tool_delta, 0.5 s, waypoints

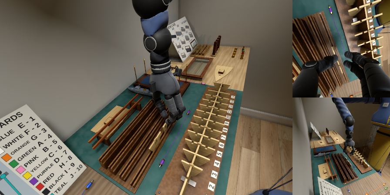R 33 375 384, 6 99 -9, 59 -11 -80, 16, tips 0 -20 176, 15 19 178, -15 18 178. Base. Camera 509, -7 59 80, 99 12 0

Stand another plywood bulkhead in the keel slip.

R504471535501505457501t500500500i500501500m500500500
